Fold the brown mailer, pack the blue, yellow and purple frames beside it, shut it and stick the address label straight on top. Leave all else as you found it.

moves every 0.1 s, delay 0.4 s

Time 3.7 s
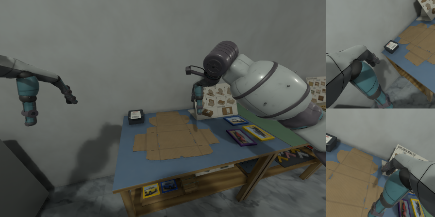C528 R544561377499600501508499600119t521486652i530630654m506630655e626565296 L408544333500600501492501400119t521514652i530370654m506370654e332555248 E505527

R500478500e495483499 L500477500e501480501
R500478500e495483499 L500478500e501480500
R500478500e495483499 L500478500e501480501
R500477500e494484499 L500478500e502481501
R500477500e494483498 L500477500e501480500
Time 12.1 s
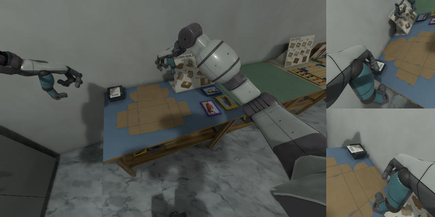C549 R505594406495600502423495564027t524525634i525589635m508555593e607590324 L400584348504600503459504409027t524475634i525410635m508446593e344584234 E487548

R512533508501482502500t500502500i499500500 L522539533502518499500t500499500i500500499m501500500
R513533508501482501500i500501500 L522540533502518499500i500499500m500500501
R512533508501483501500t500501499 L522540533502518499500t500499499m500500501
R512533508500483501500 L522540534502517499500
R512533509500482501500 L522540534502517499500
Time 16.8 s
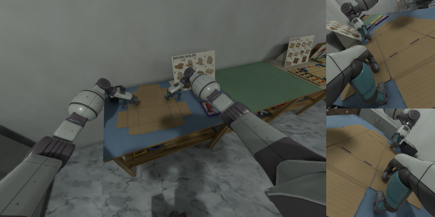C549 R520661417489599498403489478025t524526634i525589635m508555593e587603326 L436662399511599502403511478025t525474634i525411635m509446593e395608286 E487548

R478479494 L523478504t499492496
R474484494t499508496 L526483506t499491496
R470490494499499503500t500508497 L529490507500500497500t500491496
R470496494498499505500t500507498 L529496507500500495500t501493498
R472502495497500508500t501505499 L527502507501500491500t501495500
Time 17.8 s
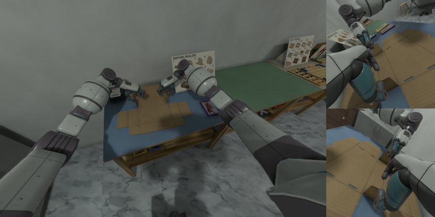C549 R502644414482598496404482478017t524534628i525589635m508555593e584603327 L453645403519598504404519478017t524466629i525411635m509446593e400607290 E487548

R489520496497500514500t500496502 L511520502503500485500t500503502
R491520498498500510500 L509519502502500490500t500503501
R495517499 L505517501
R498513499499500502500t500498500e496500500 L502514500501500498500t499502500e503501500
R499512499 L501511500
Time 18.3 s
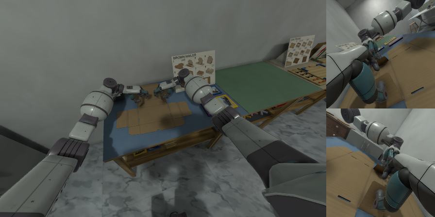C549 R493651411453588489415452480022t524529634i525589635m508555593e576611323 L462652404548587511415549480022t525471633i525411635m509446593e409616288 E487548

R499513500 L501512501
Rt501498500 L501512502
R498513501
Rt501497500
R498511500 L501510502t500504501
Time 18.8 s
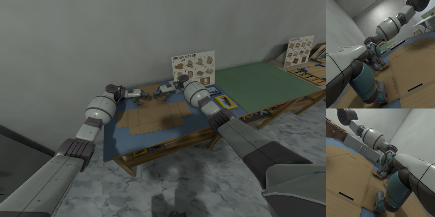C548 R491655412448585488418447481023t523528634i525589635m508555593e573611325 L464657406552584513418554482023t524471633i525411635m509446593e411617289 E487548

R499507500499500502500t501496501 L500506502499500499500
R500501501499500500500t501495501 L499500501499500500500t501505501
R503492502500500497500 L496491500499500504500
R507483502501500493500 L492482499498500508500t500505500
R512479503503500488500 L488478497497500512500
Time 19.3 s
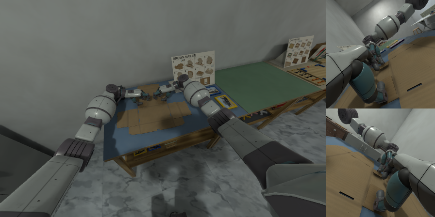C548 R492655412450586489417449480022t523529633i525589635m508555593e574611324 L464657406551585512417552481022t524470633i525411635m509446593e410617289 E487548

R516484502504500484500t501500500 L485484495496500516500t500500499
R522495502504500483500t500502500 L480495493496500517500t500497500
R525502501504500483500t500503500 L478503489496500517500t500497500
R526507489503500486500t499502500 L482507478496500514500
R524505474502500490500e537503485 L490505466497501511500
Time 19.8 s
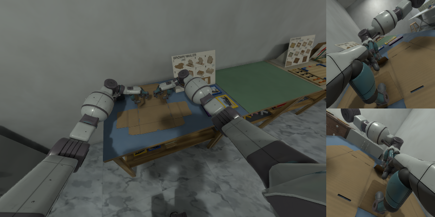C549 R495649412463592491410462479027t524525634i525589635m508555593e581607324 L460650404538592509410539479027t524476634i525411635m509446593e404612288 E487548

R525504459501500494500e547508476 L496504453498501506500e469512466
R526500452501500497500 L499501445499500503500
R528502449 L497502441
R531501450499500500500 L494501441
R533502451 L492502442
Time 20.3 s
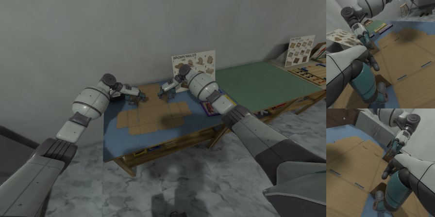C549 R509651406486599497404486478024t524527634i525589635m508555593e597606319 L451652392513599503403514478024t524473633i525411635m509446593e392612279 E487548

R533502452 L492502442
R532502453 L492502444
R530501457 L492501449
R522501468 L494502461
R514501480 L497501475
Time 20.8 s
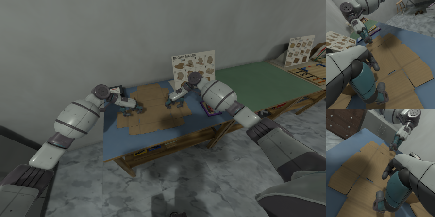C549 R524651381489599499403489478024t524527634i525589635m508555593e622609300 L448652364511599504403512477024t524473633i525411635m509446593e376618255 E487548

R506501491 L499501489
hold
hold
hold
hold
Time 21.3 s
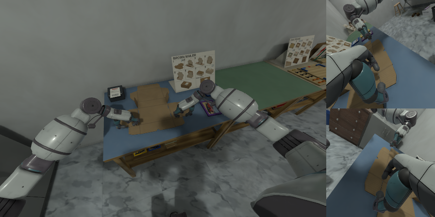C549 R535651364488599498403488478024t524527634i525589635m508555593e635606289 L445652344512599504403512477024t524473633i525411635m509446593e368618240 E487548

hold
hold
R500501500
hold
hold
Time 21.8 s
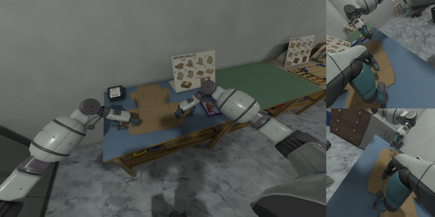C549 R535651364488599497403488478024t524527634i525589635m508555593e635606289 L445652343512599503403512478024t524473633i525411635m509446593e368618240 E487548

hold
R500504500 L500504500
R500508500 L500508501
R500515500e499502499 L500515501
R499519500 L500519502
R499520500 L501520501
R499517500 L501517501
R499512500 L502512501
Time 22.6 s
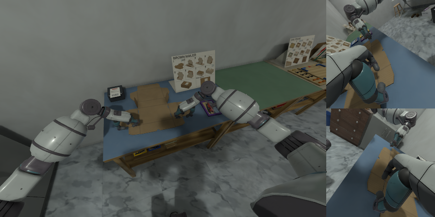C549 R535653364488599497403488478024t524527634i525589635m508555593e635607288 L445654344512599503403512478024t524473633i525411635m509446593e369619239 E487548

R497508499 L503509501
R494506498 L506505501
R491505498 L508504501
R490503498 L509501502
R490498498t501501501 L509497502
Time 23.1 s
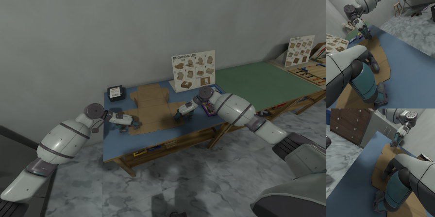C549 R535661364488599497403488478024t524527633i525589635m508555593e633609288 L446663344512599503403512478024t524473633i525411635m509446593e371622239 E487548

R491490498 L508489502t500498500
R490482497 L509481502
R487475497t500505498 L512474503t499494498
R483474495t499507497 L517474503t499493497
R479478494t499509496 L521478504t498491496
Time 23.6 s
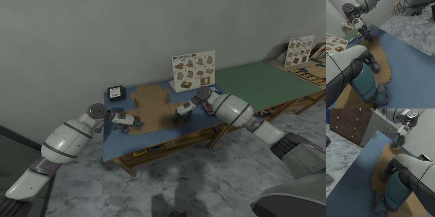C549 R532661363489599498403489478027t524525635i525589635m508555593e632610289 L449662345511599503403512477027t525476635i525411635m509446593e372622240 E487548

R475483494t499510495 L525483505
R471489493498499502500t499511496 L528488506500501498500t499491497e509501516
R469495493498499504500t500509497 L529494507500501496500t500492498
R471501494498500508500t501506500 L526500508501501492500t501495501
R474505495497500512500t501502503 L525504507502500488500
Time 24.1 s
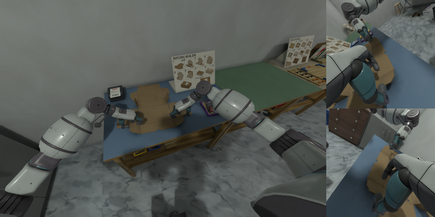C548 R525647363489599498403489478027t524525633i525589635m508555593e631608293 L455648347511599503403511477025t524474632i525411635m509446593e372620247 E487548

R479509495496500516500t500497504 L521508505503500484500t500503504
R482513496495500519500t500495504 L518512504504500482500t500506505
R486514497495500520500t500495503 L514514504505500480500t500505503
R487516497496500519500t500496502e488523481 L512516503505500481500t501504502
R489519497497500515500t500496502 L511519502504500484500t501504501
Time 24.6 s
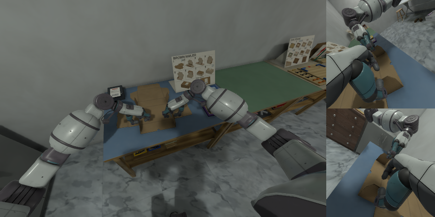C549 R513645359478597495405478478016t524535630i525589635m508555593e625614292 L468646349522597505405523478016t524465630i525411635m509446593e379625249 E487548

R491519498497500511500t500497501 L509519502503499489500
R494517498498500506500t500497501 L506518501501499494500
R497515499 L503515501t500502500
R499513499 L501510501500500499500
R498514499 L501511501
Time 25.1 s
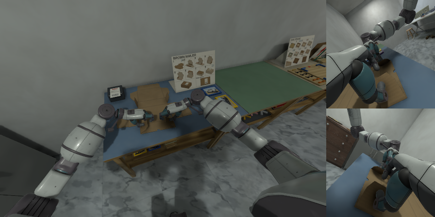C549 R505653357450586489416449480023t524529634i525589635m508555593e619625284 L475653351550586511416551481023t524472634i525411635m509446593e388636240 E487548

R498514500499500502500t501497500 L501511501
Rt502496500
hold
R497512500t502494501 Lt501504501
R498509500498500504500 L501507502t501505501
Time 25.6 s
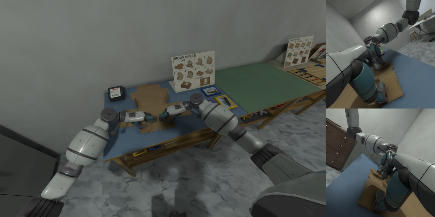C548 R504656358450586489417448480022t523529634i525589635m508555593e618626285 L476657352551585512417553481022t524471633i525411635m509446593e389637241 E487548

R499505501498500502500t503493502 L501503501500500499500
R502496501499500499500 L498494501499500502500t501506501
R505487502500500496500t503492502 L495485500498500505500t501507501
R510481503502500491500 L490479499497500510500
R513481503503500486500t500498500 L487481496497501514500
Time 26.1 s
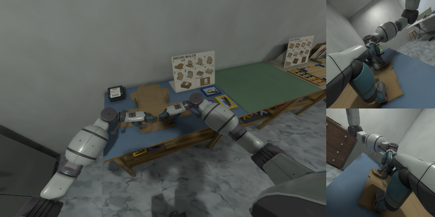C548 R504655358451586489416450480021t523530632i525589635m508555593e618626285 L476657352550586512417552481021t524470633i525411635m509446593e389636241 E487548

R519490505504500483500t499502499 L482490495496501517500t500497500
R522499507504500483500t498504499 L477500497496500517500t499496500
R521504517504500485500t498504499 L475505507496500515500
R516505527503500488500t499503500 L475506518497500513500
R511504539501500492500e486489526 L483504532498500509500
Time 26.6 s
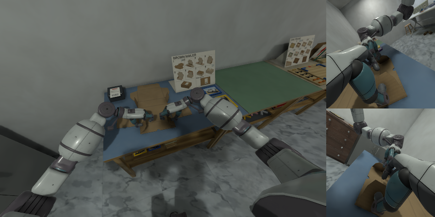C549 R509649358466594492409465479029t526523634i525589635m508555593e624617290 L471650350535593508409536480028t525477634i525411635m509446593e381628246 E487548

R510503547501500495500t500501500 L493503542498500507500
R519501549501500497500 L507502544498500506500
R529501545 L519501541499500505500
R539501539 L528503534500500505500
R543502533 L533505529500500505500
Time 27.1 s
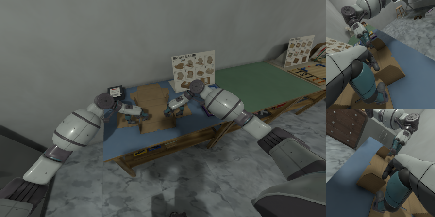C549 R519651371486599497404486478024t524527633i525589635m508555593e621610300 L460652358513599503403514478024t524473634i525411635m509446593e380620258 E487548

R546505524500500499500 L534509522500500506500
R545506517 L533511516500500505500
R536506510 L526509509500499503500
R524504506 L517506505500499502500
R510502502 L507502502
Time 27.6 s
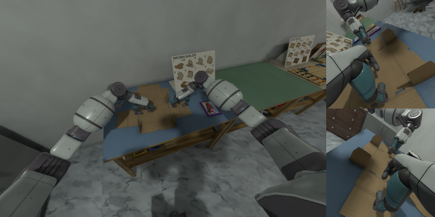C549 R535651391487599497403487478023t524528633i525589635m508555593e619606306 L470654376505600500403505478024t524473634i525411635m509446593e395617277 E487548

hold
hold
R500501500 L500501500
hold
hold
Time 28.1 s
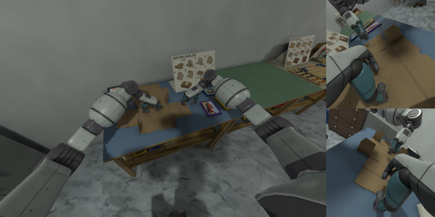C549 R549653395488599497403487478023t524528633i525589635m508555593e621604305 L479657380500600500403500477024t524473634i525411635m509446593e401617281 E487548

R500504499 L500503500
R500508499 L500507500
R499514499 L500511499
R499517500e499503499 L501513500
R499517499 L501514500
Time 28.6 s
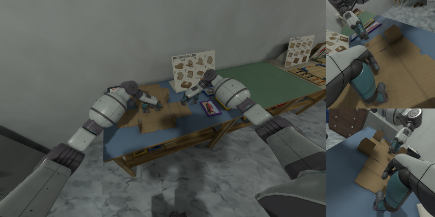C549 R549653396488599497403488478023t524528633i525589635m508555593e621604305 L480657380500600500403500477024t524473634i525411635m509446593e401617281 E487548

R499513499 L500513500
R497509499 L500510500
R494507499 L499510499
R492506498 L499511499m500500499
R490505498 L500512500t501498499i500502500m500500498
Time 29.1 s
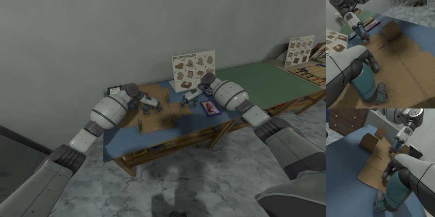C549 R548661395488599497403488478023t524528633i525589635m508555593e620606305 L480663380500600500403500477024t524473634i525411635m509446593e402619280 E487548

R492505499 Lt501496499i501505500m500501496e499500499
R493505499t500500501 Lt501494499i501506500m500501496
Lm500500496
R495504499 L498510499i500502501m500500496
R495503500 Lt500499501i499500502m500500496
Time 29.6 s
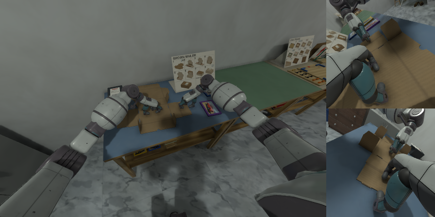C548 R546662395489599498403489478024t524527633i525589635m508555593e619607306 L480663381500600500403500477023t524472632i525412633m509446592e402619281 E487548

R495501500499500502500t500502500 Lt500501502i499498502m500500496
R496497500499500505500 Lt500502502m500500497
R497494500498500508500t500503499 Lt500503502i499496503m500499499
R497491500497500512500t500504499 Lm500499501
R498489500496500514500t500505498 Lt500503502m500500503
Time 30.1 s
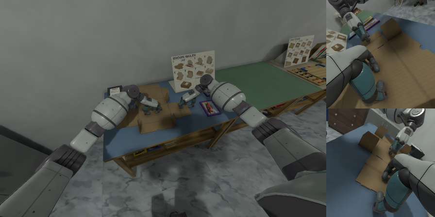C549 R545661395489599498403489478025t525526634i525589635m508555593e619607306 L480664381500600500403500477016t524468631i526417632m509446585e402619281 E487548

R498489501496500516500 Lm500500504
R497489501496500516500t500505498 Lt500503502i499496503m500500504
R496489500497500514500t500506498 Lm500500503
R493488499497500510500 Lm500500502
R490487499498499506500t499506499 Li499495503m500500502
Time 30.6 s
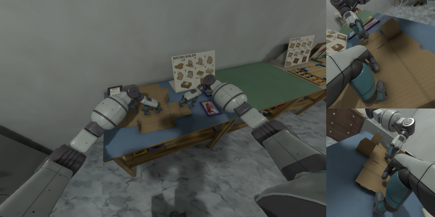C549 R544656394469595493407469479026t524525634i525589635m508555593e618609304 L480664381500600500403500477017t524469631i526417632m509446586e402619281 E487548

R488487499499499504500
R486489498
R484491497 Lm500500501
R483492497e500499501
R483493497t500502501
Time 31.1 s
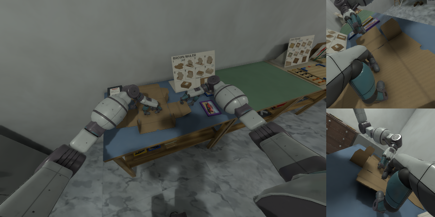C549 R542650394455589490413454480024t524527632i525589635m508555593e616611303 L480664381500600500403500477017t524469631i526417632m509446590e401619281 E487548

R484494498
R486495498t501500501
R495497500
R505500502t501499501
R519504506
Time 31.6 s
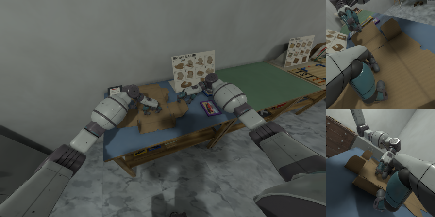C549 R535644392455588490414453480021t523531633i525589635m508555593e616611304 L480664381500600500403500477017t524469631i526416632m509446591e402619281 E487548

R528509508t501499500
R530517508500501499500
R524525506500500498500
R514530504
R504529502t500499500
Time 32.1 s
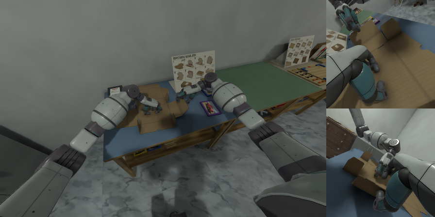C549 R537644393454588490414453480022t524529634i525589635m508555593e617611304 L480664381500600500403500477017t524469631i526416632m509446591e402619281 E487548

R494520500
R486508498500500500500e498503500
R483491497
R482480497t499500500
R482469498500501499500
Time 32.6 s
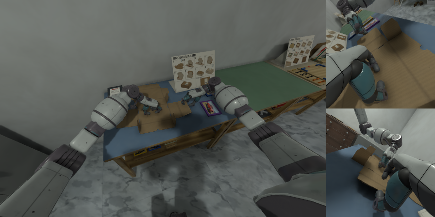C549 R545656394455589490414454480023t525528634i525589635m508555593e615613303 L480664381500600500403500477017t524469631i526416632m509446591e402619281 E487548

R479467497500500497500t499500499
R476467496501500496500
R472469495501500495500
R469473494501500494500e500491508
R466476493501500494500t500501500e496491510
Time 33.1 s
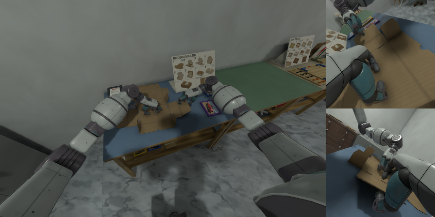C549 R537648393456589490413455480024t524527634i525589635m508555593e617611304 L480663381500600500403500477017t524469631i526416632m509446591e402619281 E487548

R463482493502500494500e492494511
R461486492502500494500
R460491492501500495500
R462494492501500495500
R470498494501500496500
